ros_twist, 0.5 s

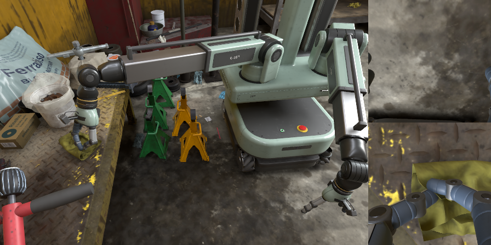R 402 -865 473, 35 -27 -90, -62 -79 0, 20, tips 0 1 139, 12 5 141, -12 73 147. L 566 -18 196, 0 0 -100, 0 -100 0, 126, tips 0 75 145, 12 -74 147, -12 -74 147. Camera 916 -546 1024, -73 3 -68, 8 100 -4

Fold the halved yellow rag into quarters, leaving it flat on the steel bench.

right_twist: {linear: {x: -0.001, y: 0.001, z: 0.000}, angular: {x: 0.00, y: -0.01, z: 0.05}}
right_gripper: {position: 0.017}
right_thumb: {thumb_x: 0.000, thumb_y: 0.000, thumb_z: 0.000}
right_index: {index_x: 0.000, index_y: 0.000, index_z: 0.000}
right_middle: {middle_x: 0.000, middle_y: -0.011, middle_z: 0.002}
left_twist: {linear: {x: 0.000, y: 0.000, z: 0.000}, angular: {x: 0.00, y: 0.00, z: 0.00}}
left_gripper: {position: 0.126}
left_thumb: {thumb_x: 0.000, thumb_y: 0.000, thumb_z: 0.000}
left_index: {index_x: 0.000, index_y: 0.000, index_z: 0.000}
left_middle: {middle_x: 0.000, middle_y: 0.000, middle_z: 0.000}
